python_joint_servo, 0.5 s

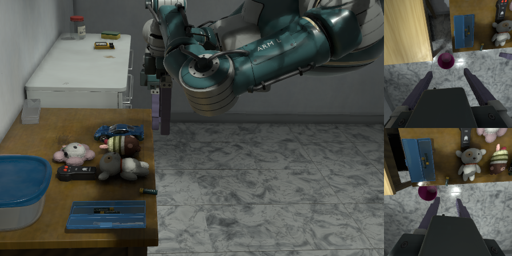R joints 27 41 -36 110 50 -104 50, 300 -215 936, -1 0 -100, -15 -99 0, 41. L joints 62 11 -63 104 66 -115 80, 294 24 1041, 0 0 -100, 0 -100 0, 80. Torso joints 667. Camera 343 897 1408, -11 -91 -40, -99 10 5
right.servo_j([0.469, 0.716, -0.634, 1.916, 0.870, -1.823, 0.875])
right.gripper.move(0.041)
left.servo_j([1.080, 0.190, -1.095, 1.809, 1.145, -2.010, 1.404])
left.gripper.move(0.080)
torso.move(0.667)

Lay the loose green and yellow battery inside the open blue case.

right.servo_j([0.499, 0.644, -0.656, 1.773, 0.810, -1.773, 0.913])
right.gripper.move(0.036)
left.servo_j([1.081, 0.190, -1.094, 1.808, 1.147, -2.011, 1.404])
